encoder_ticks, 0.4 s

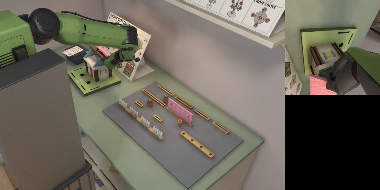R joints -37 65 63 31 -60, 340 -643 987, 87 -45 -20, 19 69 -70, 1, tips 15 37 124, 23 52 126, 7 54 125, -10 43 56. Torso joints 896. Base. Camera -760 192 1859, 54 -54 -64, -70 -71 1
1623,2790,2764,2395,1367,1,15,37,124,23,52,126,7,54,125,-10,43,56,896,0,0,2048

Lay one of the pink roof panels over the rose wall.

1625,2783,2775,2380,1363,0,18,56,117,21,41,121,5,47,122,-10,43,56,896,0,0,2048
